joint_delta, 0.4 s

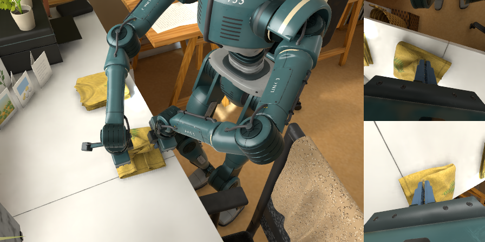R joints 68 -7 -98 44 -106 92 72, 484 -28 58, -15 -33 -93, -27 -89 36, 5. L joints 75 26 -115 104 68 -42 72, 361 8 56, 1 -37 -93, 25 90 -36, 3. Torso joints 431. Base. Camera 726 572 931, -42 -51 -75, -77 63 1

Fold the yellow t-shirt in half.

R477438488387492480454495 L487508482478504536474501 B500500500
